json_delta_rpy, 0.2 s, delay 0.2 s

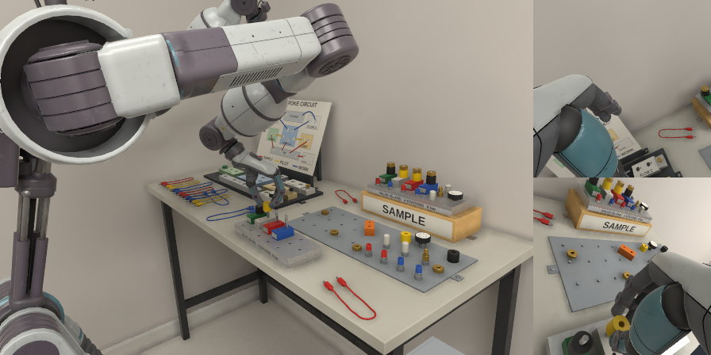R 558 41 957, 4 -1 -100, 63 -78 3, 18, tips 21 39 153, 34 77 154, 9 77 154. L 752 159 1325, 0 0 -100, -100 0 0, 119, tips 22 14 152, 30 -130 154, 6 -130 154. Camera -126 -869 1372, 58 76 -29, 78 -62 -7

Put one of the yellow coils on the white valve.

{"right": {"position": {"x": 0.2, "y": 0.1, "z": -9.1}, "grip": 0.02}}
